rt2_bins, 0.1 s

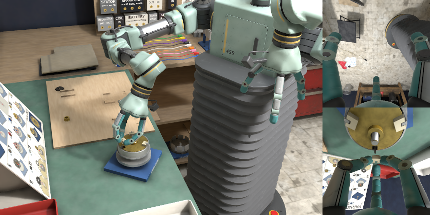R 581 -100 908, 46 -6 -89, 51 83 21, 13, tips 0 -17 146, 14 8 147, -9 6 145. L 401 273 1133, 0 0 -100, 0 -100 0, 142, tips 0 82 147, 71 -41 147, -71 -41 147. Base. Camera 1159 588 1601, -62 -57 -54, -68 73 2

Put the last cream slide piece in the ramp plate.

0 127 127 127 129 129 128 254 128 128 128 128 128 128 128 128 128 128 128 128 128 128 128 0 128 128 128 128 128 128 128 128 128 128 128 128
